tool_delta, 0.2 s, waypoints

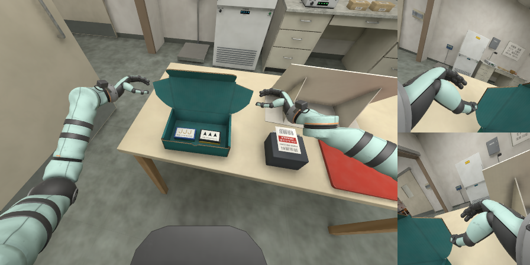R 227 373 427, -84 34 42, 42 -7 90, 44, tips 12 11 104, 17 68 105, 3 68 105. L -207 373 496, 93 34 15, 14 6 -99, 44, tips 13 -11 104, 17 -67 105, 4 -67 105. Base. Head 0 45. Camera 1332, 0 81 59, 100 0 0

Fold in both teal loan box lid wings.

R501510504500500501500i500500500m500500500 L500494504501499500501t500500500i500501500m500501500 B500500500
